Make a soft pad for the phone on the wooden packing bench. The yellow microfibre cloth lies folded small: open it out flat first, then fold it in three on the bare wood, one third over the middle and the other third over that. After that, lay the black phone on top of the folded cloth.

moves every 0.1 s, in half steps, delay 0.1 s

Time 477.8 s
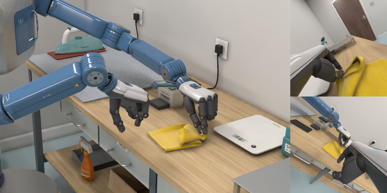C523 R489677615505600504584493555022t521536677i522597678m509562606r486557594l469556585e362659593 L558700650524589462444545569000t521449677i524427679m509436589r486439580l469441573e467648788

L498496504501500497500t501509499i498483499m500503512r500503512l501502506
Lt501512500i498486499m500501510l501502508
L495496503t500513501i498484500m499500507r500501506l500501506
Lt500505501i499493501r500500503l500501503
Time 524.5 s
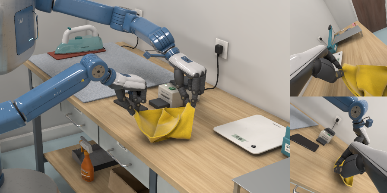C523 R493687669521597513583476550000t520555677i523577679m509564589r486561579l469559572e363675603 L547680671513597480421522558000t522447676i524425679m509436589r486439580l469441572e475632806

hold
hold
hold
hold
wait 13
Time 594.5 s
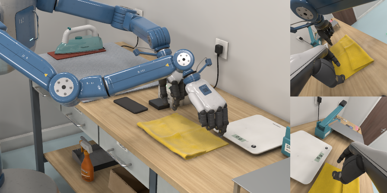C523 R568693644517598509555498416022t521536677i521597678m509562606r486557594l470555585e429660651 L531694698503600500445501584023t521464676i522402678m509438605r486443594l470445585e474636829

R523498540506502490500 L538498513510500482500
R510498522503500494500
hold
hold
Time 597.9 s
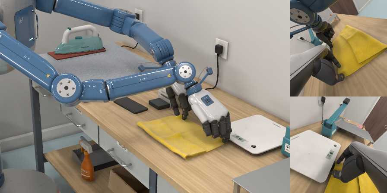C523 R574706651523596513555498416014t522541677i522592678m509562606r486557594l470555585e430664658 L540706699513599506445502584012t521457677i522410679m509438606r486443594l470445585e473640824

R494504506t500504500i500496500 L501504497t500493499i500507499
R494504506t500504500i500495500 L502506496i500506500
R495504508t499504500i500495500 L502504496t500496500i500505500
R494504506t499504500i500495500 L501504497t501497500i501506500
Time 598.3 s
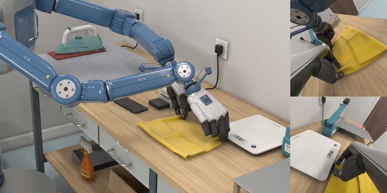C523 R573706652523596513555498416007t522546676i522587678m509562606r486557594l470555585e429665658 L541706698513599506445502584001t521450676i522417678m509438606r486443594l470445585e474640823

R494504506t500504500i501495500 L501506497t501496500i501506500
R494504506t500504500i501495500 L501504497t501495500i501506500
R494504506t500504500i501494500 L501506497t500494500i501507499
R494506506t500504500i501493499 L499506498t500498499i501507498
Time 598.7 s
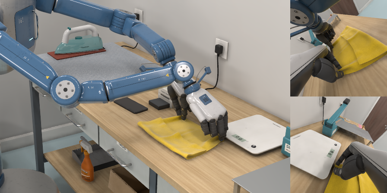C523 R572706653523596512555498416000t522551676i523582679m509562606r486557594l470555585e429665658 L542706697513599506445502584000t521449677i523423679m509438606r486443594l470445585e474640822

Rt500504500i501491499 Lt501486496i502512496m500500498r500500499l500500499
Rt499504500i500496499 Lt503475491i504523491m500501495r500500496l500500496
R498506501t499505500i500497499 L498504501t504465487i506532486l501500496
Rt500510497i502486496m500500498r500500499l501500499 Lm500500495r500500496l501499496
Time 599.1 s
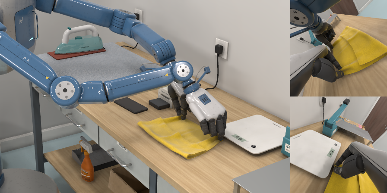C523 R572706654524596512555497416000t522554677i523579680m509562606r486557594l470555585e429666658 L542706697513599506445502584000t521449677i523426679m509438603r486443592l470445583e474640821

Rt502520492i505474491m500499495r500500496l501501496 Lm500500495r500500496l501499496
Rt503531487i507463485 Lm500500496r500500496
Rm500500495r500500496l501501496 Lm500500496r499499496l500499497
Rm500500495r500500496l501501496 Lt504465486m500500496r499499496l500499497
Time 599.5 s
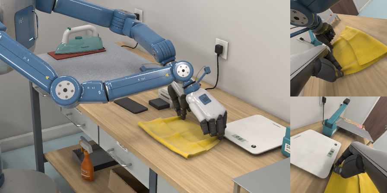C523 R572706654523596512555498416000t523554677i525576679m509561601r486557590l470556581e429666658 L542706696513599506445502584000t521448678i524427678m509439597r486443587l470444578e474640821

Rt503533487m500500496r500501496 Lm500500496r500499496l500499497
Rm500500496r500501496l500501497 Lm500499496r500499496l500499497
Rm500500496r500501496l500501497
Rm500500496r500501496l500501497 Lm500498498r499498498l500499498
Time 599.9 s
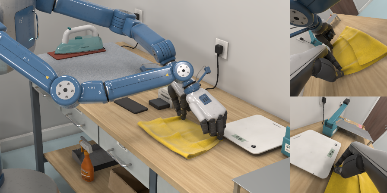C523 R572706654524596512555497416000t522554677i523575679m509561596r486557585l470557577e429666658 L542706697513599506445502584000t521448678i524427678m509438591r486442582l469442574e474640821

Rm500501496r500501497l500501497 Ll500499499
Rr500502497 Lm500499499r499498499
Rm500502498l500501498 Lr500498499
Rr499502499
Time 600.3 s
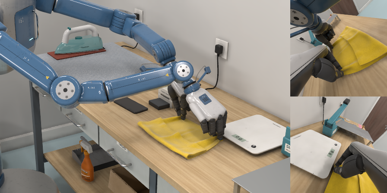C523 R572706654524596512555497416000t522554677i523575679m509562591r486559581l469559573e429666658 L542706697513599506445502584000t521448678i524427678m509436589r485440580l469441572e474640821

Rm500501499r499502499
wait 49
R492494498500500500500 L494492501502500499500
R485478495501500497500 L489478497502500496500
R479458487502500496500 L481460491503500494500
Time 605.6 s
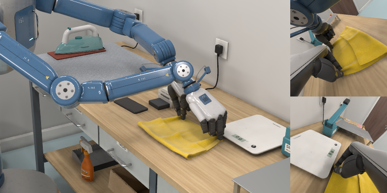C523 R572705654523596513555498416000t522554677i523575679m509564589r486561579l469560572e429666658 L541706697513599506445502584000t520449678i524427678m509436589r486439579l469441572e474639821

R471440482505500492500 L470444485505500492500
R456434473507500491500 L459438478507500491500
R444440464507500489500 L448444470509500488500
R434450455511500487500 L438456462512500486500e506472459
